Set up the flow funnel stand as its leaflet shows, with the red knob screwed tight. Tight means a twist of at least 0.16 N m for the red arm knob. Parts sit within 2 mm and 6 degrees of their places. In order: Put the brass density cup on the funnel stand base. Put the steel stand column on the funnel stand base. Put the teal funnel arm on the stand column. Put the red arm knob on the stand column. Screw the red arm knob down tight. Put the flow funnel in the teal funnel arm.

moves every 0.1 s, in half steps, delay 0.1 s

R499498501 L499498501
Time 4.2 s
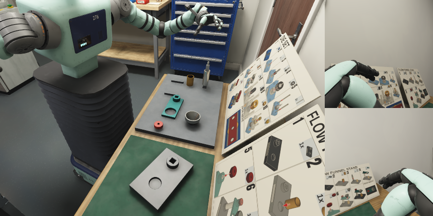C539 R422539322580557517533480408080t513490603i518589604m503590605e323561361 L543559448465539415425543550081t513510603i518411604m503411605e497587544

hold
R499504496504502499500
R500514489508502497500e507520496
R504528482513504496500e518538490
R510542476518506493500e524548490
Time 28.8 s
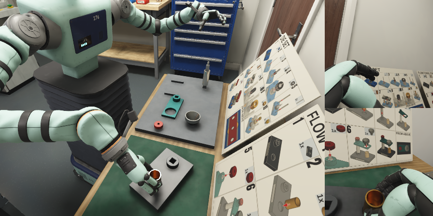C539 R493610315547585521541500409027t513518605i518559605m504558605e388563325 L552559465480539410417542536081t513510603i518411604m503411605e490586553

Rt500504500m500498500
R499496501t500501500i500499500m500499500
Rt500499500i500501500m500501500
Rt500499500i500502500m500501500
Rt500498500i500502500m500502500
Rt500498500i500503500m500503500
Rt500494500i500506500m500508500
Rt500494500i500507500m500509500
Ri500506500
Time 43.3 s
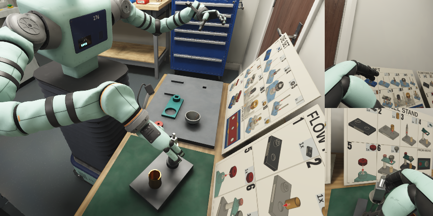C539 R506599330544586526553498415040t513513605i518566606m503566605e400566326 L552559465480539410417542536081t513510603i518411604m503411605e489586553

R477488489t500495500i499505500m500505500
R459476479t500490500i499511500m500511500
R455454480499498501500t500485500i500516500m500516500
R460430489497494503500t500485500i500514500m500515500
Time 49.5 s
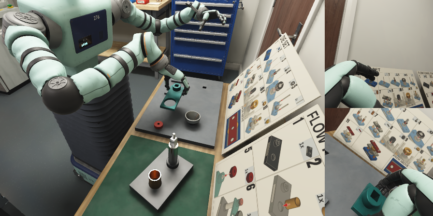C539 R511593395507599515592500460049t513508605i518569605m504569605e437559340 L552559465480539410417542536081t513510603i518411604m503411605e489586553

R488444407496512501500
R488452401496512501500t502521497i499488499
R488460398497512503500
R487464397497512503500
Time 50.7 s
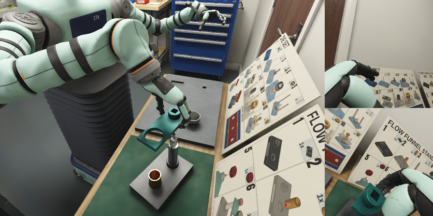C539 R505576331506600508579500439048t514508605i517569605m503569605e411547326 L552559465480539410417542536081t513510603i518411604m503411605e489586553

R496520484
Rt500520497
hold
hold
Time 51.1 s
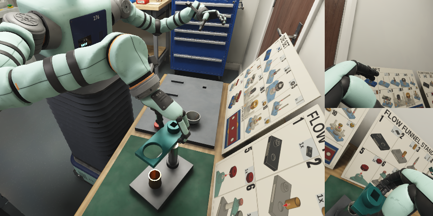C539 R504580328506600507579500438048t514508605i517569605m503569605e411549326 L552559465480539410417542536081t513510603i518411604m503411605e489586553

R499498501499500501500
R501502501496500504500
R501506501496500504500
R500508503
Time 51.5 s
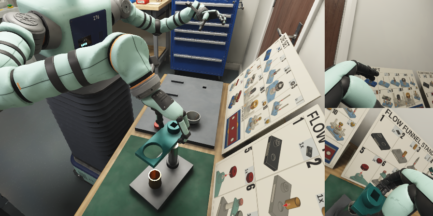C539 R505581328504600505579500438048t513508605i517569605m503569605e412549326 L552559465480539410417542536081t513510603i518411604m503411605e489586553

R499508501
R497508500
R497506500
R499506501
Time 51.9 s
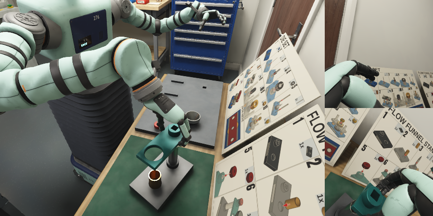C539 R505583328503600505579500438048t513508605i517569605m503569605e412550326 L552559465480539410417542536081t513510603i518411604m503411605e489586553

R499506501
R497506500t499520498
R496506501
R496506501
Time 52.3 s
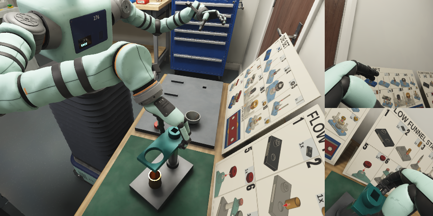C539 R505585328503600505579500438049t513508605i517569605m503569605e412551326 L552559465480539410417542536081t513510603i518411604m503411605e489586553

R497506500
R497506500
R499506501
R499506501
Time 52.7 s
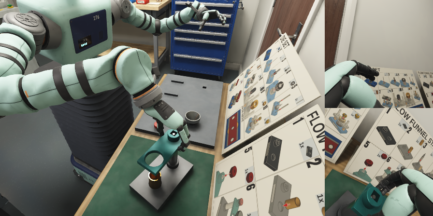C539 R505588328503600505579500438049t512508605i517569605m503569605e412553326 L552559465480539410417542536081t513510603i518411604m503411605e489586553

R497508500
R497508500499502501500
R497508500
R497506500
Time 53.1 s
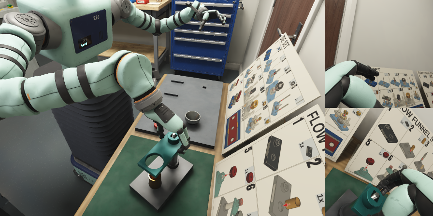C539 R505590328503600504578500438049t512507605i517568605m503569605e412554326 L552559465480539410417542536081t513510603i518411604m503411605e489586553

R496506501
R497506503
R499502501t501521497
hold
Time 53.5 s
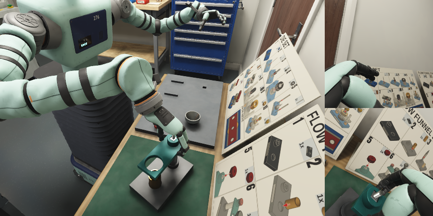C539 R505592328503600504578500437049t512507605i517569605m503569605e412554326 L552559465480539410417542536081t513510603i518411604m503411605e489586553

hold
Rt501518498i500490499m500492498
Rt500507500i500496500m500497500
R497498500t500499500i500501500m500501500
Rt500499500
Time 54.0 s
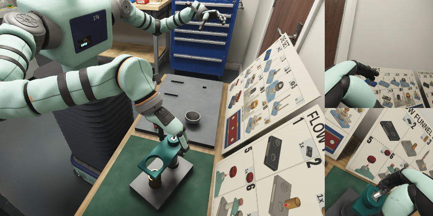C539 R505592328503600504578500437050t512506605i517569605m503570606e412554326 L552559465480539410417542536081t513510603i518411604m503411605e489586553

Rt500499500i500502500m500502500
Rt500498500i500502500m500502500
Rt500496500i500505500m500505500
Rt500492500i500508500m500508500
